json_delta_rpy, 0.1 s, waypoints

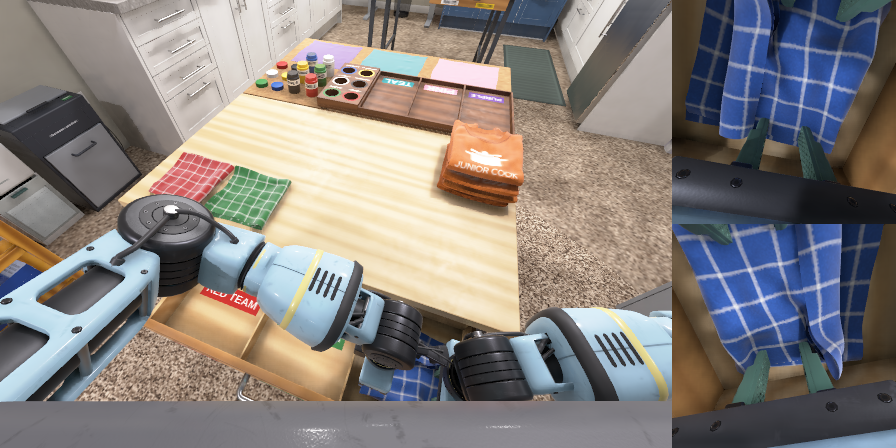R 259 -193 682, 1 0 -100, 94 -35 1, 36. L 303 -77 683, 1 -1 -100, -93 35 -1, 36. Base. Head 0 53. Camera 198 1 1271, 61 0 -80, 0 -100 0

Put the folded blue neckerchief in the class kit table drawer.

{"right": {"position": {"x": 7.9, "y": -4.0, "z": -6.0}, "rotation": {"roll": 0.1, "pitch": -0.4, "yaw": -0.3}, "grip": 0.42}, "left": {"position": {"x": 6.9, "y": -2.9, "z": -8.0}, "rotation": {"roll": -0.3, "pitch": -0.3, "yaw": 0.2}, "grip": 0.42}, "base": {"forward": -0.2, "left": -0.3, "turn_left": 0.0}, "head": {"pan": 0.0, "tilt": 0.2}}
